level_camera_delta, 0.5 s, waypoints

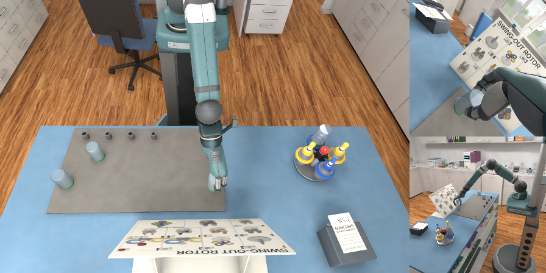R 71 738 342, 0 100 0, 20 0 -98, 42, tips 15 17 124, 21 73 125, 4 74 126. Base. Camera 862, 3 83 56, 100 -4 0

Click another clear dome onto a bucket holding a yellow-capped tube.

R570430520501487500485t501517497i500490498m500492498 B500500501
